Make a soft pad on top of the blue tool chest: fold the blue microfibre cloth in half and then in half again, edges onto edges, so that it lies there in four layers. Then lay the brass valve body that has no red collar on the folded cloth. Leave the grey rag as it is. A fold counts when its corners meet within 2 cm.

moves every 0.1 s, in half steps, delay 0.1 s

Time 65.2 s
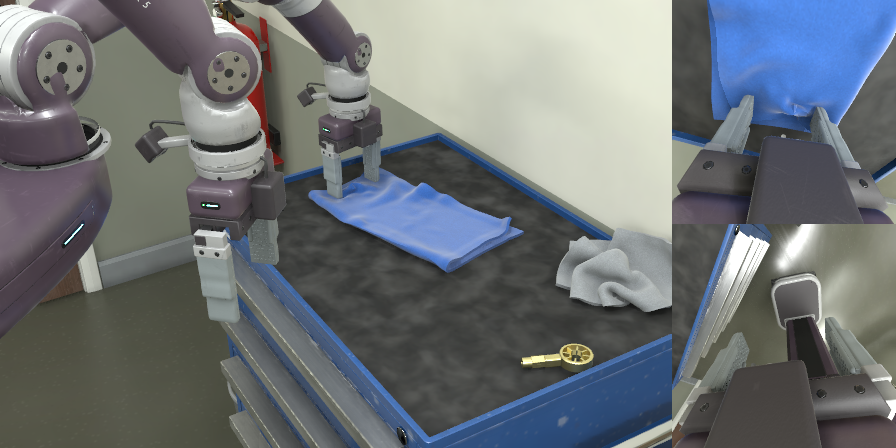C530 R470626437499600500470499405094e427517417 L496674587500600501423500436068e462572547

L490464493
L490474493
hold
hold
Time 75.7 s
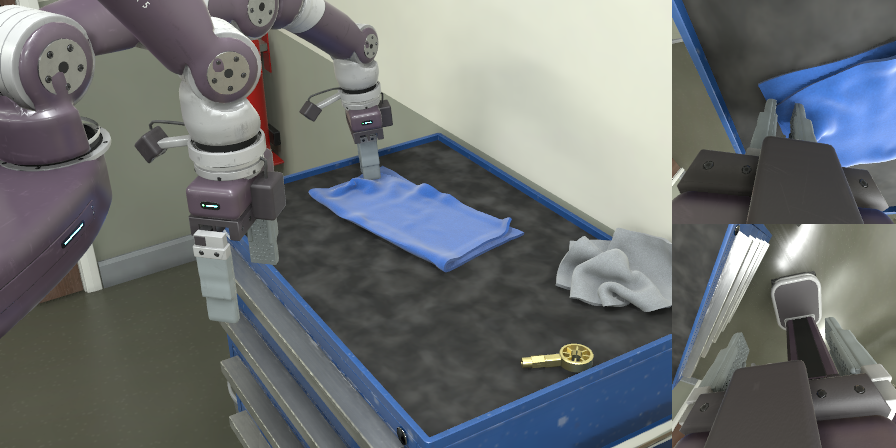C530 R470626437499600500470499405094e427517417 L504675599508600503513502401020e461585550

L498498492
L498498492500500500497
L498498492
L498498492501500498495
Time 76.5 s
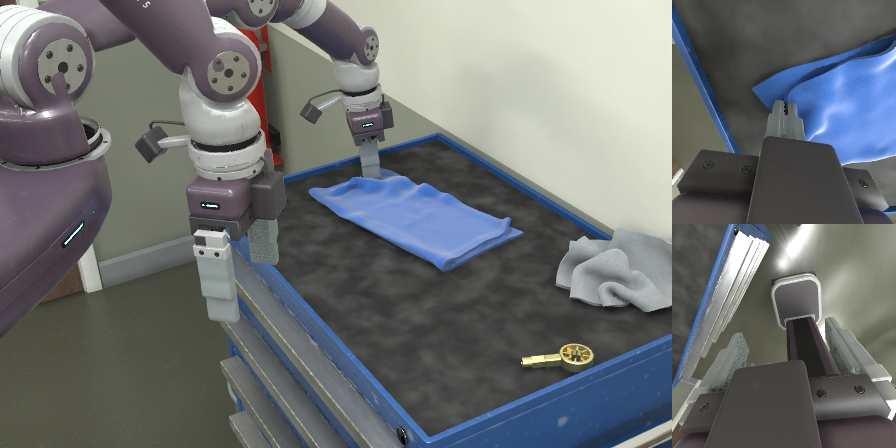C530 R470626437499600500470499405094e427517417 L504675596508600503513502401003e462582549

L496494498
L497488496
L499472486
L501460473
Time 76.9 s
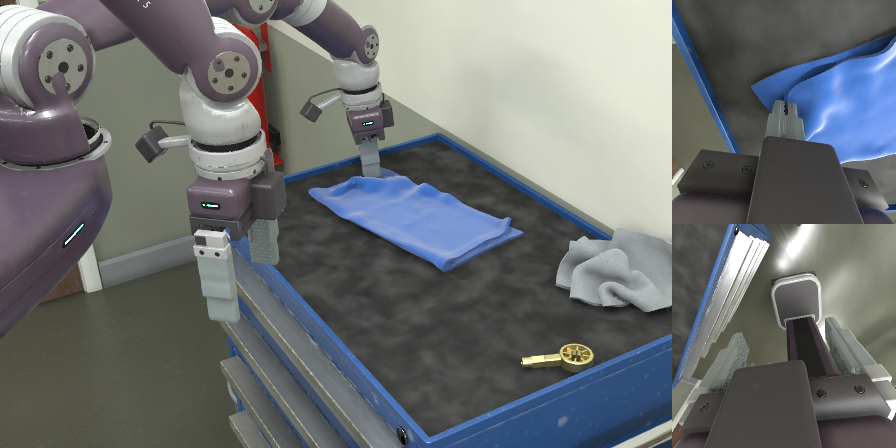C530 R470626437499600500470499405094e427517417 L504674596508600503513502401002e462580549

L499470477
L497486489499500502500
hold
hold
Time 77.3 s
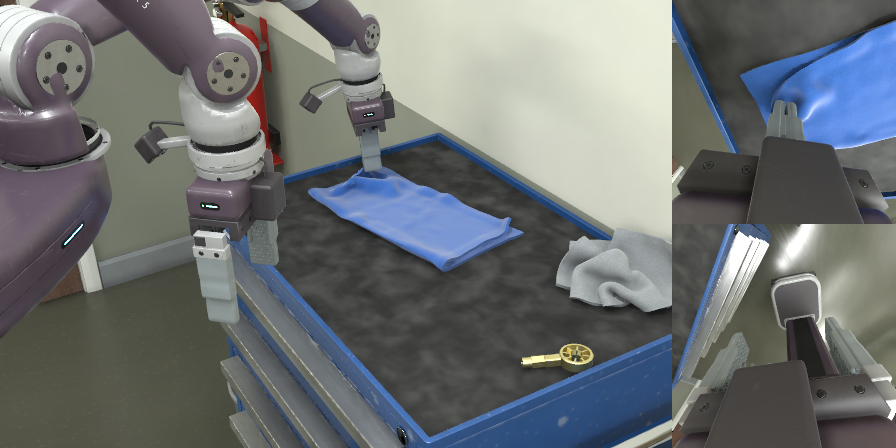C530 R470626437499600500470499405094e427517417 L505669592508600503513502401002e462573547

hold
hold
hold
hold
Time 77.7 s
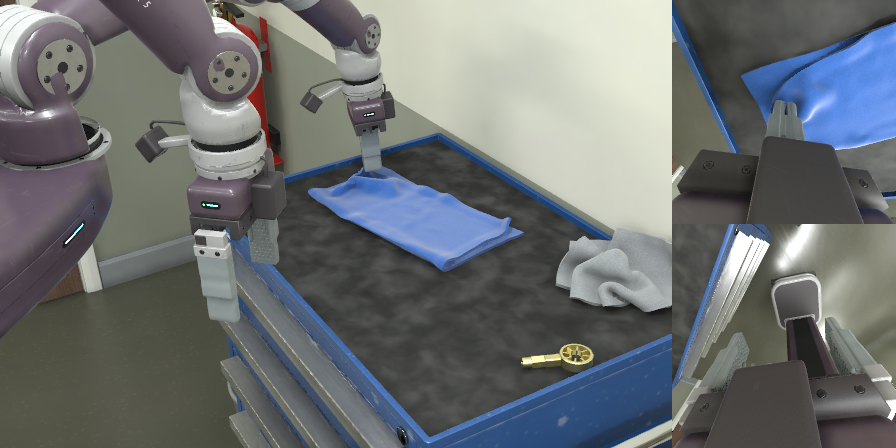C530 R470626437499600500470499405094e427517417 L505669593508600503513502401002e462573547

hold
hold
hold
hold
hold
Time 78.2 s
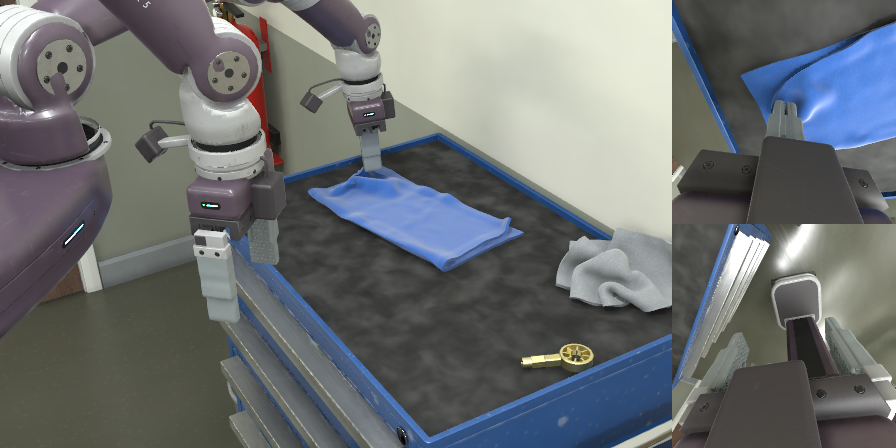C530 R470626437499600500470499405094e427517417 L505669593508600503513502401002e462573547

hold
hold
hold
hold
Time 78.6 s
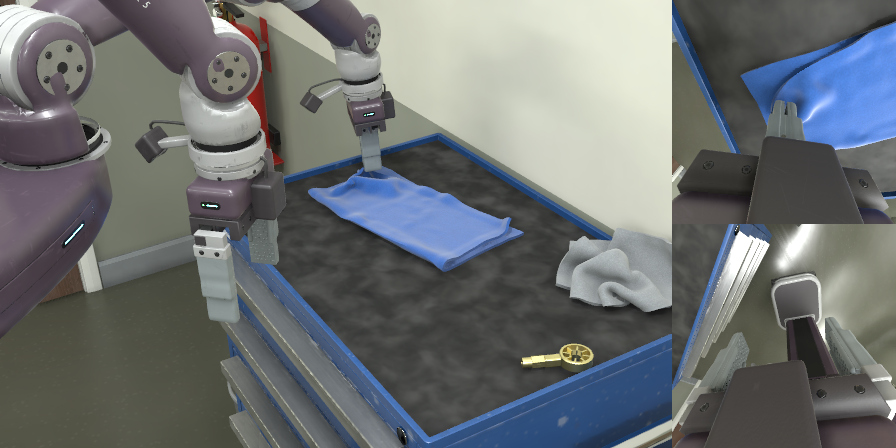C530 R470626437499600500470499405094e427517417 L505669593508600503513502401002e462573547

hold
hold
hold
hold
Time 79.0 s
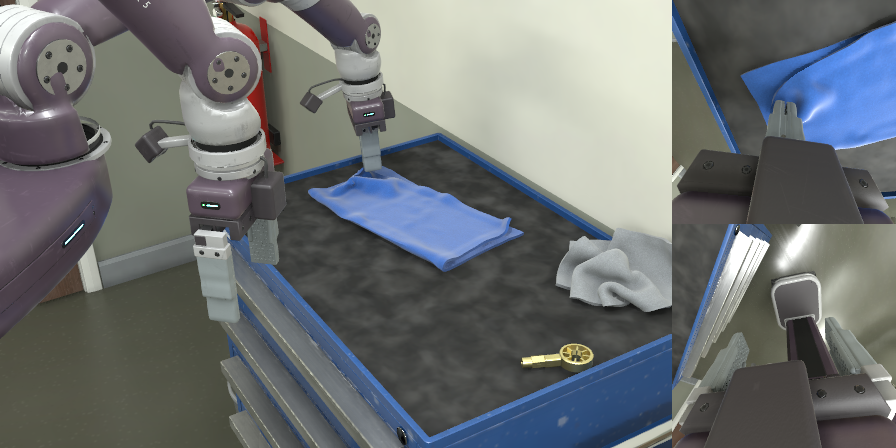C530 R470626437499600500470499405094e427517417 L505669593508600503513502401002e462573547

hold
hold
hold
hold
hold
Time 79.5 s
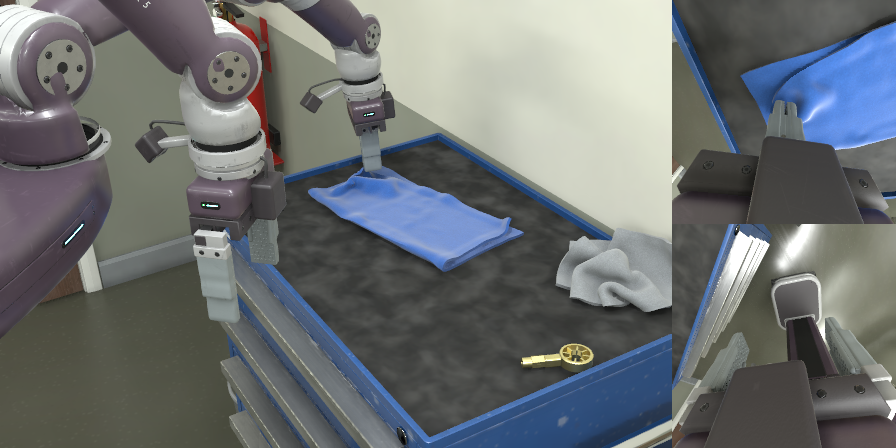C530 R470626437499600500470499405094e427517417 L505669593508600503513502401002e462573547

hold
hold
hold
hold
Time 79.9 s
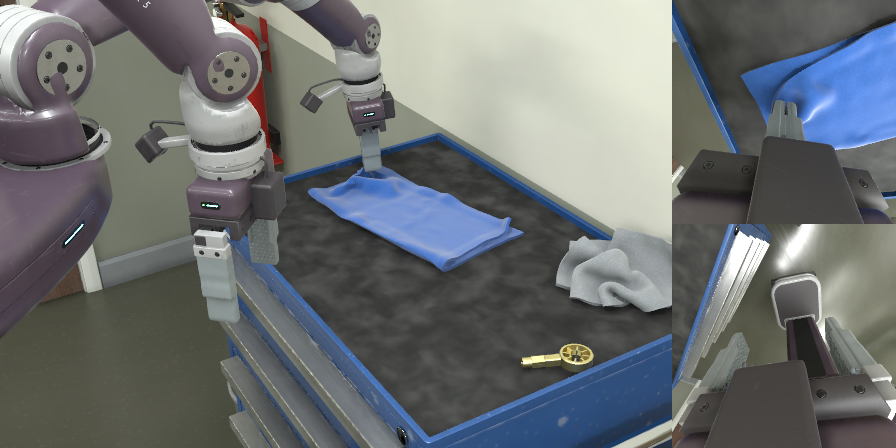C530 R470626437499600500470499405094e427517417 L505669593508600503513502401002e462573547

hold
hold
hold
hold
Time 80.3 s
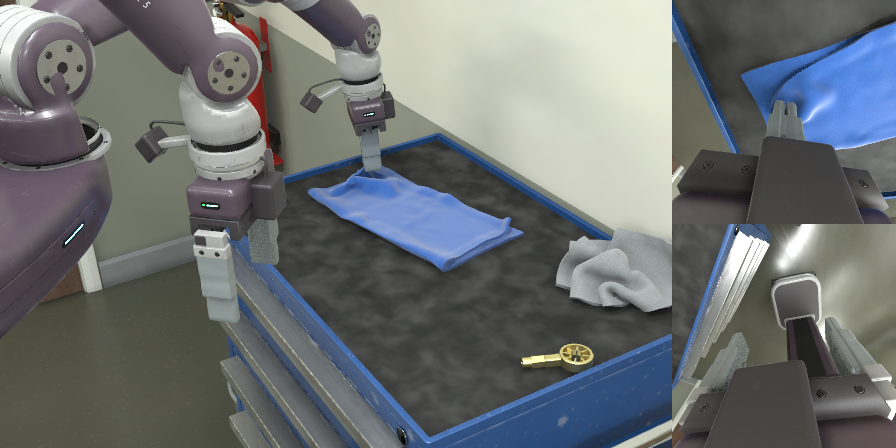C530 R470626437499600500470499405094e427517417 L505669593508600503513502401002e462573547

L503482499
L506468501
L511456504
L513452505501500498500
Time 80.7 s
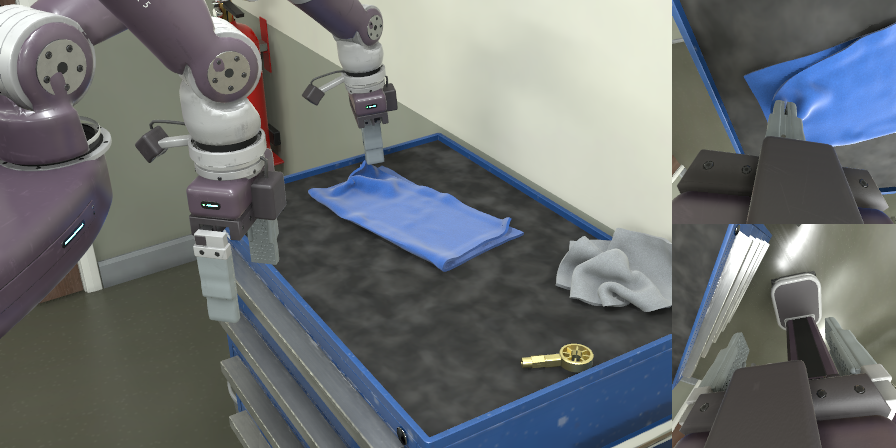C530 R470626437499600500470499405094e427517417 L506665593508600503513502401002e463571547

L513454505
L513462505504500497500
L508480502
L501492498
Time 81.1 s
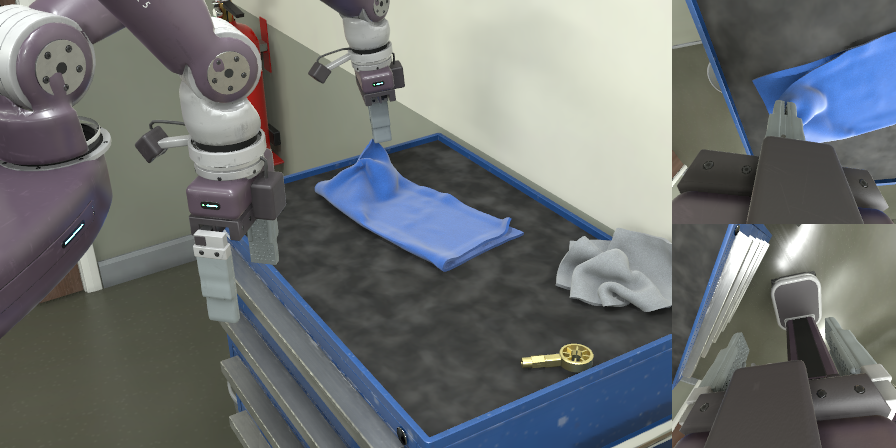C530 R470626437499600500470499405094e427517417 L510657595509599505513504401002e463567546

hold
hold
L496498498
hold
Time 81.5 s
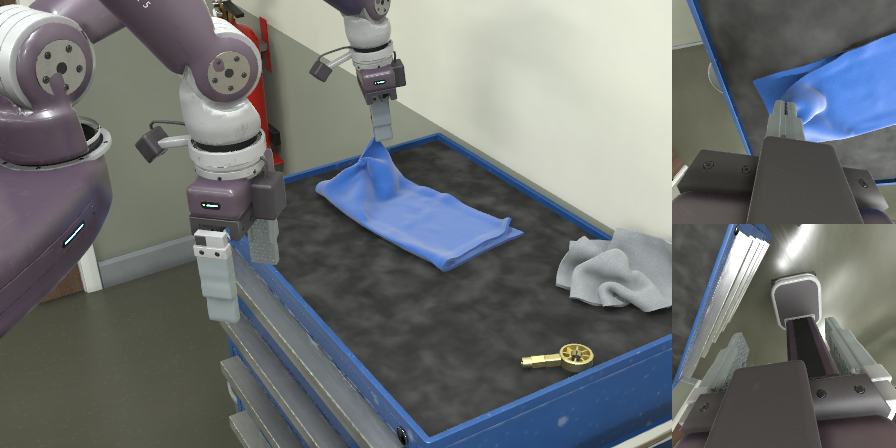C530 R470626437499600500470499405094e427517417 L510657594509599505513504401002e463567546

hold
hold
hold
hold
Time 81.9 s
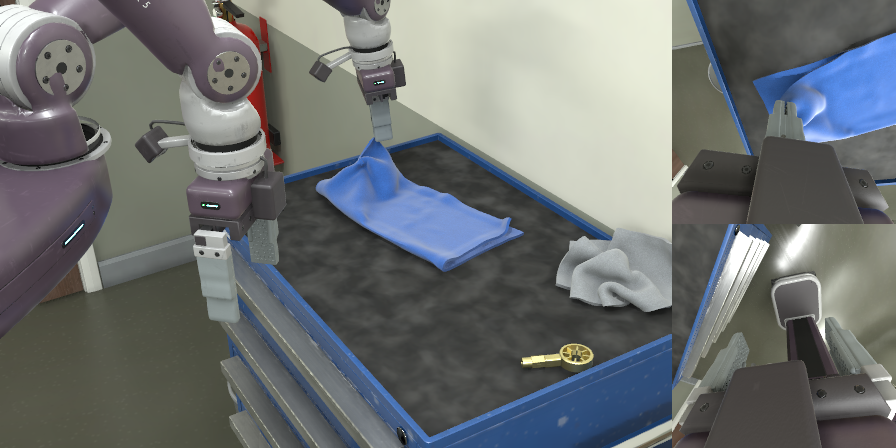C530 R470626437499600500470499405094e427517417 L510657594509599505513504401002e463567546

hold
hold
hold
hold
